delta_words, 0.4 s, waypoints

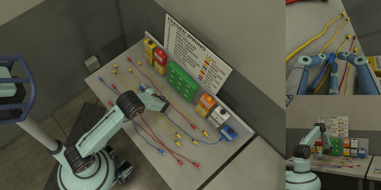R -71 1323 628, -50 50 71, 56 -43 70, 20, tips 0 -18 146, 16 9 146, -14 10 145. Base. Camera 1343, -5 92 40, 100 5 0

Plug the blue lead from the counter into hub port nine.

R down 2 tipaway 0 close 20t500518492i478487488m519487489
